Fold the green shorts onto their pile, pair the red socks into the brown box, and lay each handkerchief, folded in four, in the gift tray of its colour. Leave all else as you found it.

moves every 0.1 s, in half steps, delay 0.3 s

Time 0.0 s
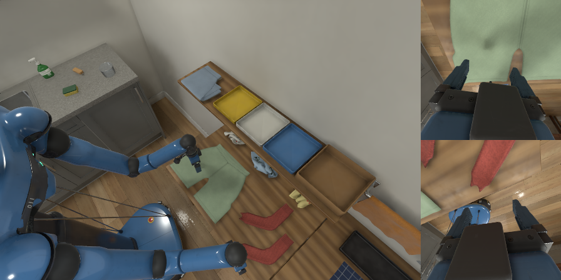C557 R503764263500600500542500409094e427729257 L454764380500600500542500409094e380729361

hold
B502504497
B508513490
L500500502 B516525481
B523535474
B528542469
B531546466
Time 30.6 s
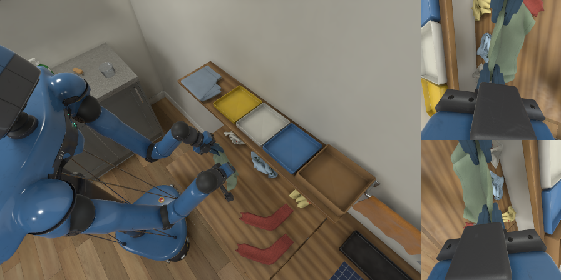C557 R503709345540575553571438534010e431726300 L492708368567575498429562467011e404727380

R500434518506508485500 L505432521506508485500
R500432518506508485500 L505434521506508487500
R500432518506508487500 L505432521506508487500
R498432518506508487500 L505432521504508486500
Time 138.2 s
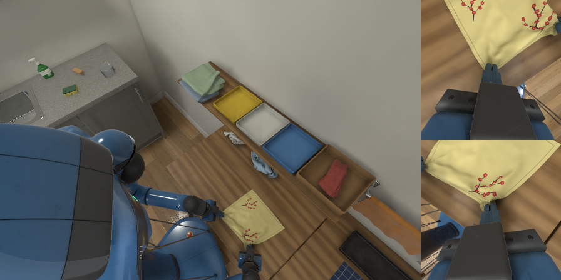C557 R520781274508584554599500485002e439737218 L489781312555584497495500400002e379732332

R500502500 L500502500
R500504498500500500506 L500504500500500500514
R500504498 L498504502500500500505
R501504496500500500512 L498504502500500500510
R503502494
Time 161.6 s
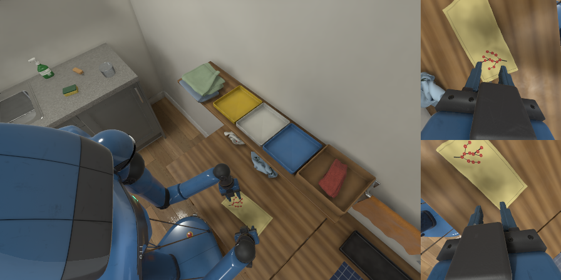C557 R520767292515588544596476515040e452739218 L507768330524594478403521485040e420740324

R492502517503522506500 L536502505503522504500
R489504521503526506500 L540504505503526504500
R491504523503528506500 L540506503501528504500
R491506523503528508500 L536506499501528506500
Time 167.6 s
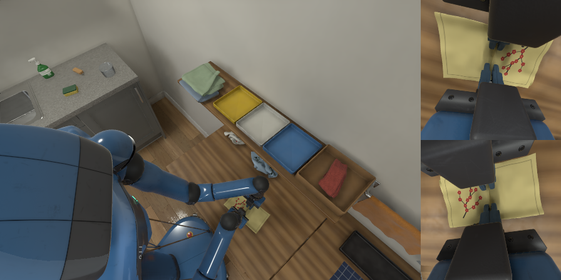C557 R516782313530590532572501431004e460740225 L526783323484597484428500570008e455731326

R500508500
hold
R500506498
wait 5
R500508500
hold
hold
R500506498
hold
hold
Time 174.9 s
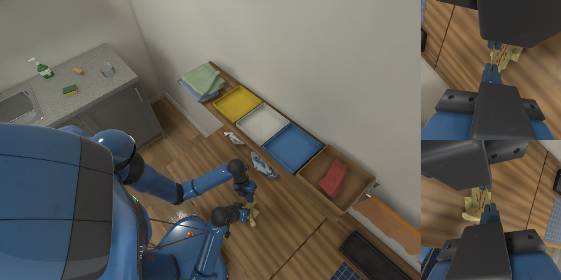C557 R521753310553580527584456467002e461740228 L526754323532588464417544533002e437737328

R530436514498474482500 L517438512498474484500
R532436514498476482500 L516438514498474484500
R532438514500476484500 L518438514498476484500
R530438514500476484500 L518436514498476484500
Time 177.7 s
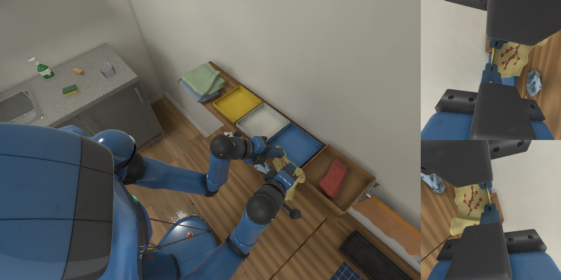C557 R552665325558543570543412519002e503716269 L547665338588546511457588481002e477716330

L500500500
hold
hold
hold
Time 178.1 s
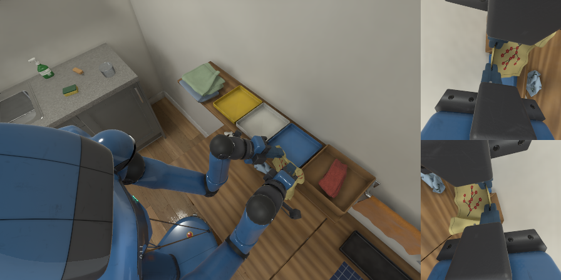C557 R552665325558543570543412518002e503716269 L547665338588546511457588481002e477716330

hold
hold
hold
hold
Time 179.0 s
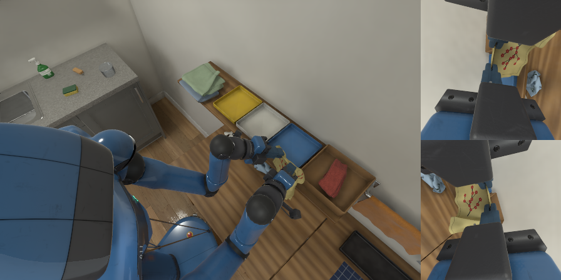C557 R552665325558543569543412519002e503716269 L547665338588546511457588481002e477716330

hold
hold
R498500498 L498500500
R498500488500498500500 L494504499498498502500
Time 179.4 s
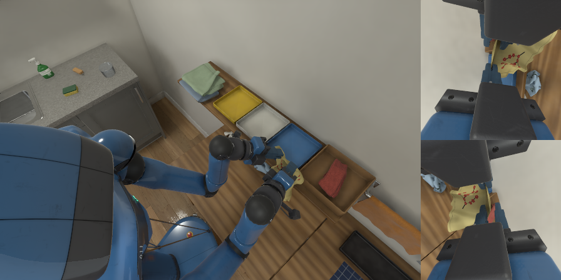C557 R552665325558543569543412519025e503716269 L546665338588546511457588481002e477717330

R497502473500494500500 L488508496498494502500
R498508455500490500500 L483514494494490503500
R498512441502490500505 L477520493491488507500
R498514437503492506500 L479524493489486507500
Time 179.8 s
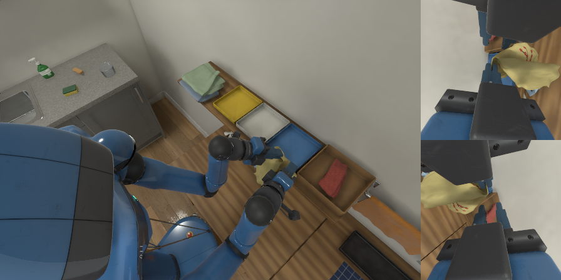C557 R551665324557543570543412519025e503717268 L545666338588546511456588480002e476717329

R497520443504496517500 L485528494485482506500
R498524453507502525500 L489528494483482504500
R497528461508508529500 L491524495486484502500
R498532466508510529500 L492522497486486502500
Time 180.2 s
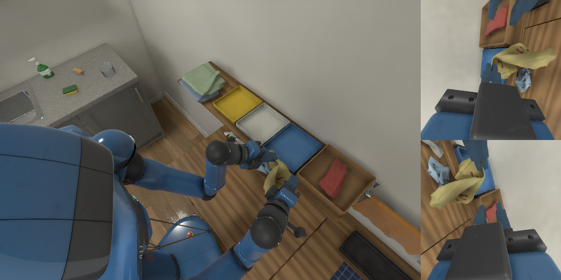C557 R551668312552544574544412521026e506720258 L541670337585550516456585471002e474719327

R498534467508510531500 L493520495484486500500
R498538467510510532500 L495520493484484500500
R498540469510510532500 L497522494486484500500
R497542473510510532500 L497522494486484502500
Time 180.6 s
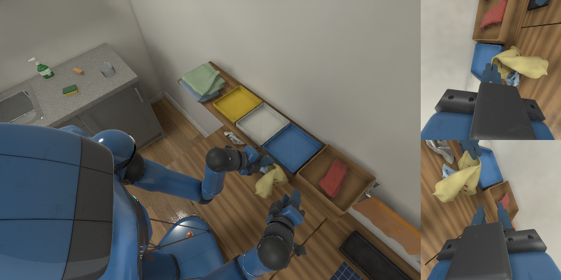C557 R550674303545549575561422514030e507723250 L539676336582554520458579456002e471721324

R497544475508508531500 L497520494486484502500
R497544475508508531500 L499520494484484500500
R497544477510510530500 L499522494484486500500
R497544479510510530500 L499522494486486500500
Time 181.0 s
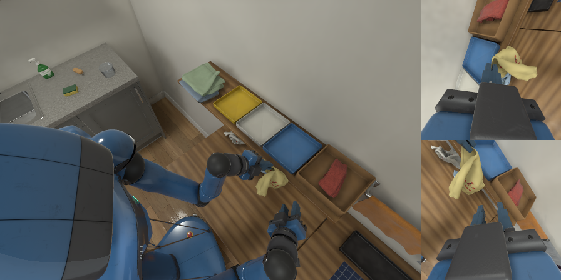C557 R550683296539553575579439503030e504727243 L538681334579557523464573442002e468724321

R497544479508510531500 L499522494486484500500
R497544477508510531500 L499522494486484502500
R497542477508508529500 L499524494484484502500
R497542477507508527500 L499524494482484500500
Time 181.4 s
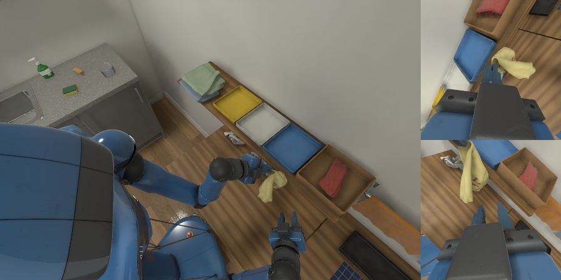C557 R550693291531556577591459493030e497731236 L538685333576560525471566430002e466725320

R495542477503508523500 L501524496482482498500
R495542477498504516500 L501524496480480497500
R497542477495502509500 L499526494478478497500
R497542477493502507500 L499526494476476497500
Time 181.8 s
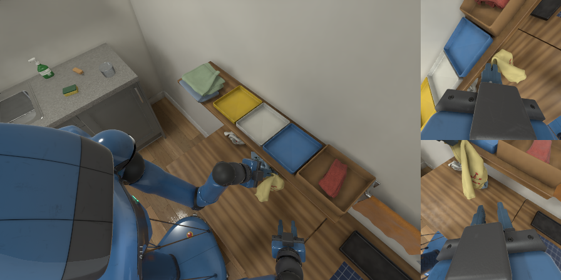C557 R549702286523558578597481485030e491734231 L538691332572564527481556419002e463727319

R497540477491500507500 L501526494476476497500
R497542477491500507500 L501528494478476497500
R499542480491502507500 L501528494478476497500
R497542479493502507500 L501528492476476495500
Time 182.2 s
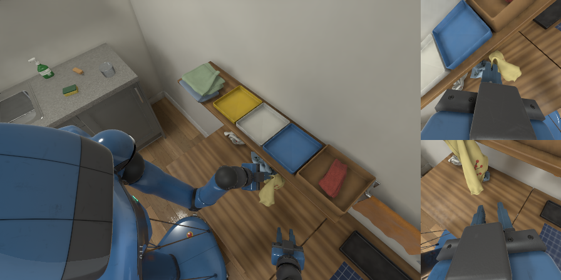C557 R548712281520562576598490483030e485736229 L538697331569567528496542409002e461728318

R497542479493500507500 L501528492476476495500
R496542481491500507500 L503528492476476497500
R496542483491502507500 L503528492476476497500
R496540483493502507500 L503526494478478497500
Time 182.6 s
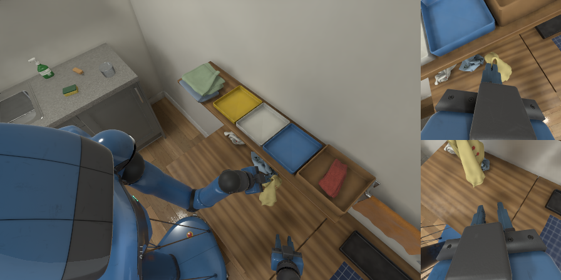C557 R548721277517567572598494483030e481737227 L538703329566570529515525404002e458730318

R496536483493502505500 L501524494480480497500
R498528488496502503500 L501518496486484496500
R499518494498500502500 L500512498490490497500
R499508496498500502500 L500506498
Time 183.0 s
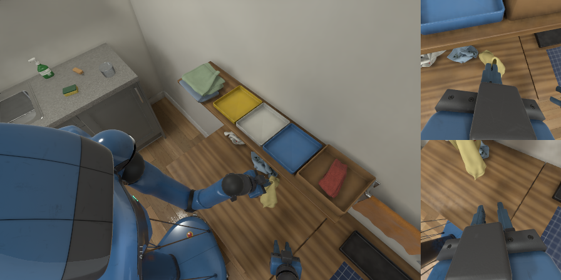C557 R547730273513572568598498482030e477738227 L539709328562573528533508406002e456731318

hold
hold
hold
hold
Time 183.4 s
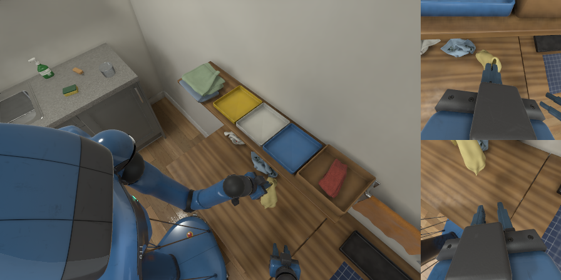C557 R546735271512574566598500482030e475739226 L539712327561574527540500409002e454731318

hold
hold
hold
hold
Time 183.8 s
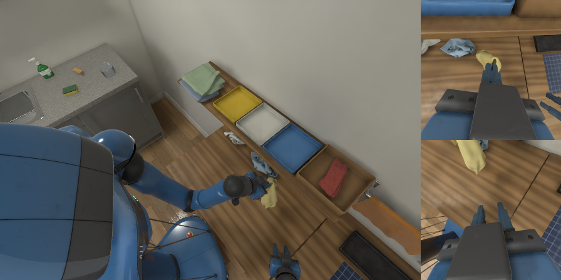C557 R546735271512574566598500482030e475739226 L539712327561574527540500408002e454731318

R500500500 L500500500500498500500
hold
hold
hold
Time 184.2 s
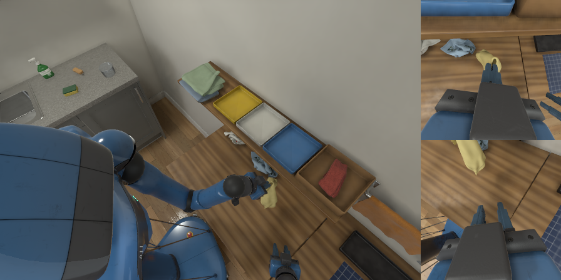C557 R546735271512574566598500482030e475739226 L539712327561574527540500408002e454731318

hold
hold
hold
hold
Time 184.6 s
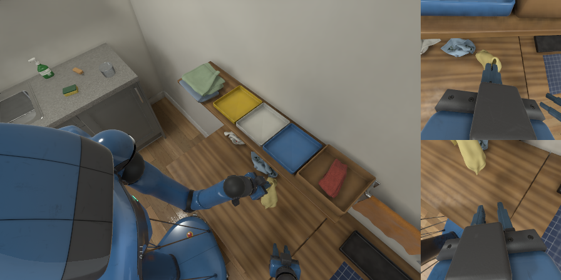C557 R547735271512574566598500482030e475739226 L539712327561574528541500409002e454731318

hold
hold
hold
hold
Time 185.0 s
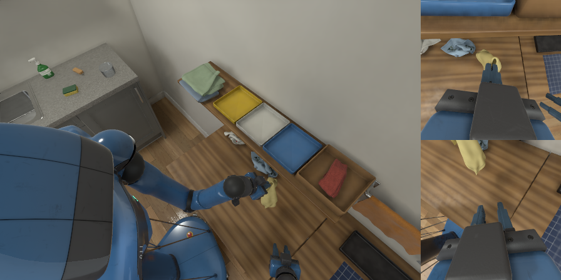C557 R547735271512574566598500482030e475739226 L539712327561574528541500409002e454731318

hold
hold
hold
hold
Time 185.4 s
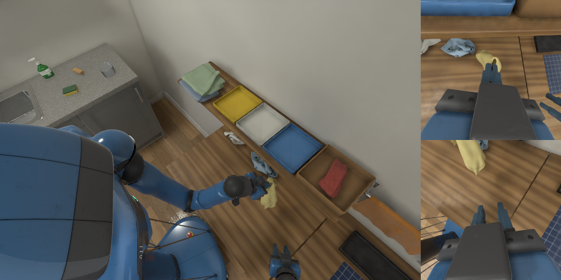C557 R547735271512574566598500482030e475739226 L539712327561574528541500409002e454731318

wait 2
R497506506504500499500
R494514513506500499500
R489524521512500498500
R486530530517502496505
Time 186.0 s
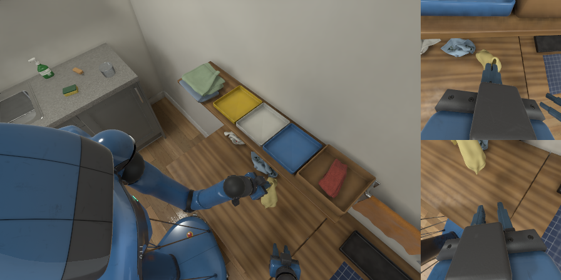C557 R547735271512574566598500482030e475739226 L539713327561574528541500409002e454731318

R485534538521502497500
R486534543523500495500
R488534545523502495500
R488534549523502495510
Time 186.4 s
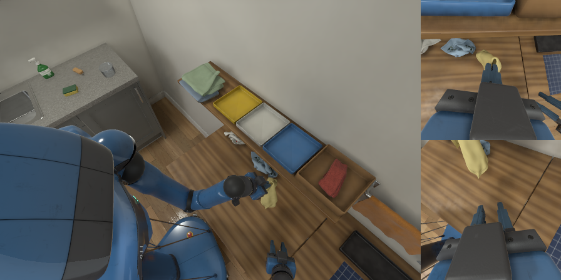C557 R545740275514568572598500481030e467740226 L539713327561574528541500409002e454731318

R489532551523502495500
R491528551521502495500
R493524554517502496500
R497522554512502498500
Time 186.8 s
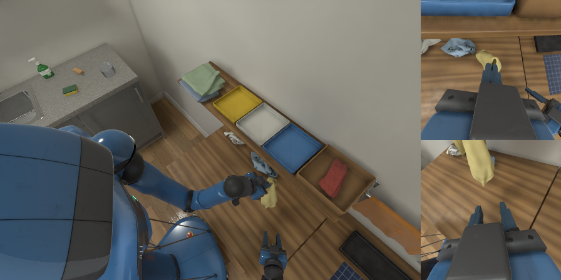C557 R542748285517554582598500480040e457740224 L539712327561574528541500409002e454731318

R503520555512502498500
R507518555510502497500
R507514555508500497500
R505510551508500497500
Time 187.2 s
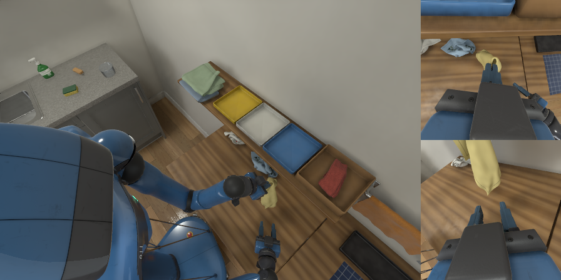C557 R540754297519543588598500479040e453740223 L539712327561574528541500409002e454731318

R505506537506502499500
R505502525504502499500
R502500512
hold
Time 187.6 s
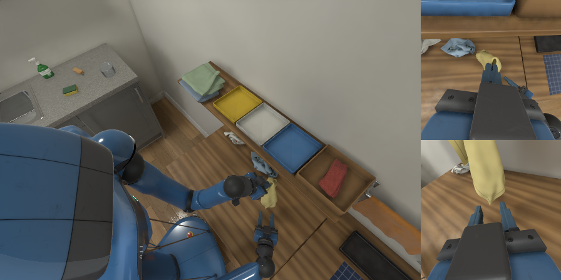C557 R542758309520536591598500478040e457740223 L539713327561574528541500409002e454731318

R500498500
hold
R500500500500498500505
R500500502
R501500504500500500519
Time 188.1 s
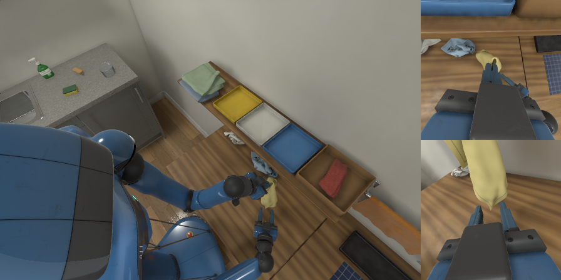C557 R542758312521534591597500477040e458740224 L539712327561574528541500409002e454731318

R503500508
R502500512
R504502515
R504502515
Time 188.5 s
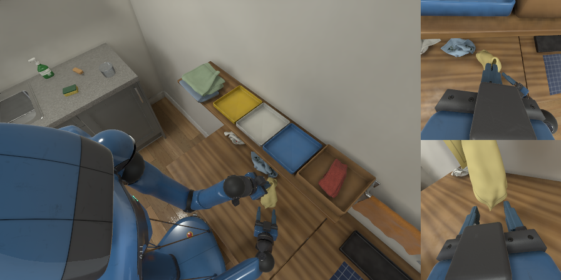C557 R543758313521534592598500478059e459740224 L539713327561574528541500409002e454731318

R502502512
R502504512
R502504512
R502504512
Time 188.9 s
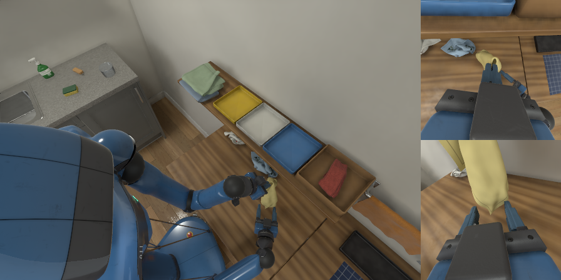C557 R543758316521534592598500478059e460740225 L539713327561574528541500409002e454731318

R502506512
R502506512
R503502510
R501502506
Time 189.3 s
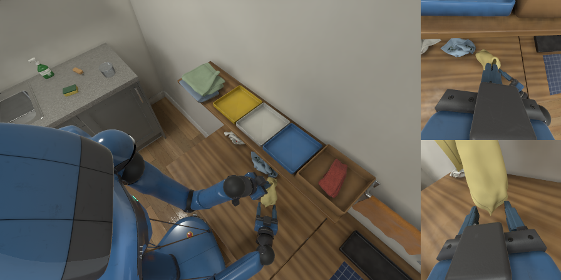C557 R544760319521534592598500478059e462740226 L539712327561574528541500409002e454731318

hold
hold
R498498500500500500492
hold
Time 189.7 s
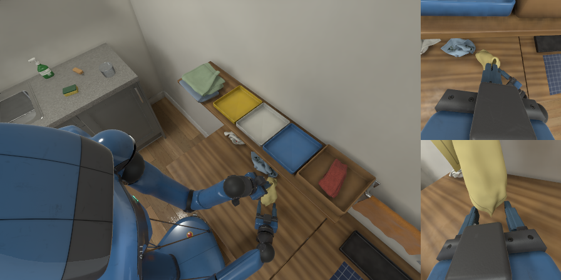C557 R544760321521534592598500478059e463740227 L539713327561574528541500409002e454731318

R500500500
hold
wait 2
R500500500500500500492
hold
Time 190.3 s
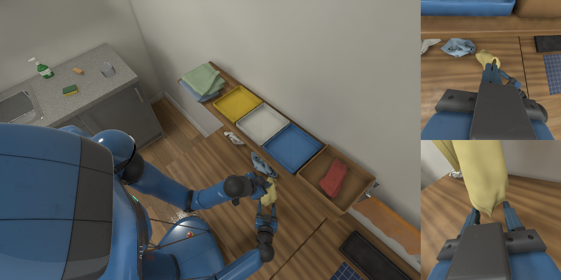C557 R544760321521534592598500478051e463740227 L539713327561574528541500409002e454731318

hold
hold
hold
hold
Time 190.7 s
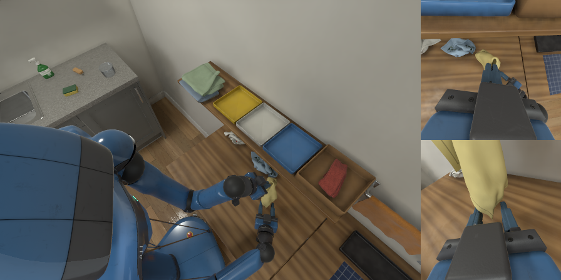C557 R544760321521534592598500478043e463740227 L539712327561574528541500409002e454731318

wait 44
R500498500500500500490
hold
hold
hold
hold
hold
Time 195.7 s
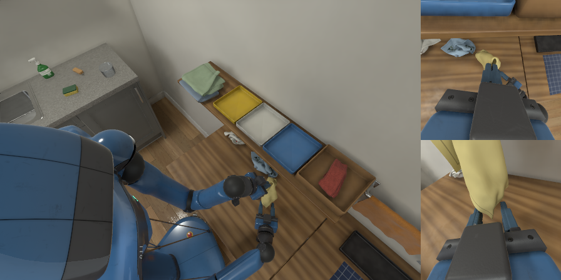C557 R544760321521534592598500478037e463740227 L539713327561574528541500409002e454731318

R498500500500500500493
hold
hold
hold
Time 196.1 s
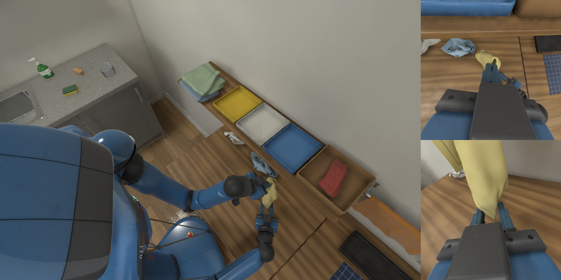C557 R544760321521534592598500478027e463740227 L539712327561574528541500409002e454731318

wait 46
R500500500500500500490
hold
hold
hold
hold
hold
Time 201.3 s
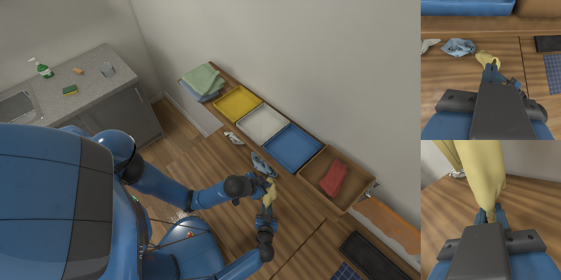C557 R544760321521534592598500478016e463740227 L539713327561574528541500409002e454731318

R500500500500500500493
hold
hold
hold
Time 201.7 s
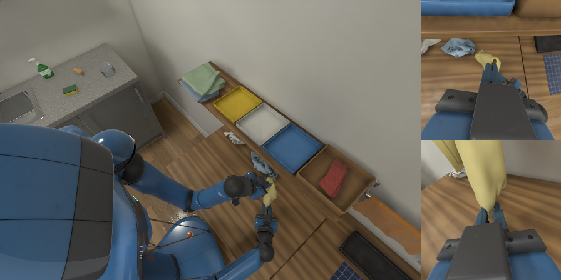C557 R544760321521534592598500478010e463740227 L539713327561574528541500409002e454731318

R500498500500500500495
hold
hold
hold
